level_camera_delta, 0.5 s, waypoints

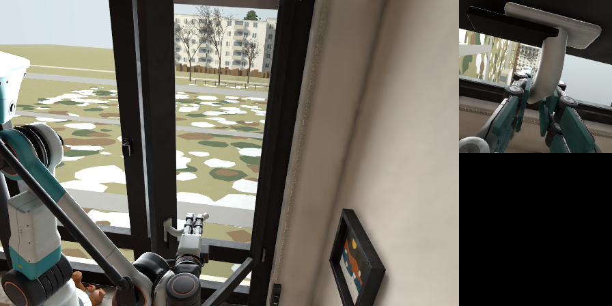R -71 505 661, -3 0 100, 0 -100 0, 17. Camera 2145, 2 38 92, 100 -6 0

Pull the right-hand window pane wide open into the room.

R629501439500504500483
